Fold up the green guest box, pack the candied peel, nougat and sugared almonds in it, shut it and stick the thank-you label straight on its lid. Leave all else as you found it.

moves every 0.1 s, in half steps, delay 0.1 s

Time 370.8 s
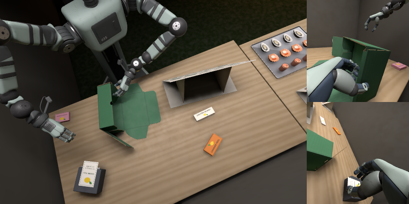C569 R396677286517598489581480445032t512517604i518561605m503562606r490563602e367591352 L431713354418554482487513598031t513480604i518432605m504440605r490443602e522661417

Lt501492498i500507499
Lt501491498i500507499m500505499r500502500
Lt500492498
Lt500492498i500505499m500504499r500502500
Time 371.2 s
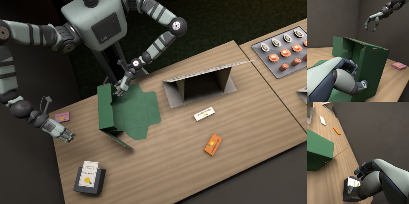C569 R396677286517598489581480445032t512517604i518561605m503562606r490563602e367591352 L431713354418554482487513598020t513474603i517439605m504444604r490443602e522661417

Lt500491498i500506499m500505499r500502500
Li500506499r500502500
Lt501491498i500506499m500505499r500502500
Lt501490497i500506499m500506499r500503500
